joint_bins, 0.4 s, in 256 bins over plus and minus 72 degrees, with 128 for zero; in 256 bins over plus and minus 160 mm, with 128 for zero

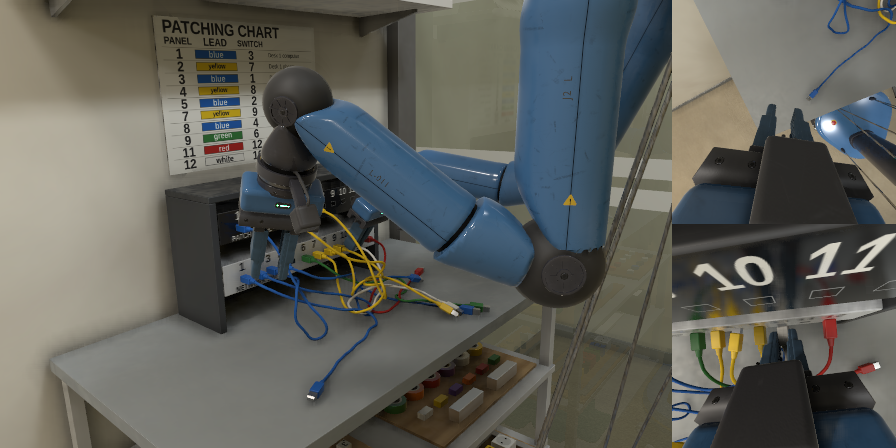R joints -12 16 83 -5 -66 9, 645 -113 104, 55 4 -84, 7 -100 0, 14. L joints 33 -7 137 17 -111 -61, 385 340 221, 39 -7 -92, -56 -81 -18, 24. Torso joints 755. Base. Camera -139 761 437, 67 -70 -24, -73 -68 -4

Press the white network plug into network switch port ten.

126 129 127 124 126 136 0 128 128 128 128 128 128 64 128 128 128 128
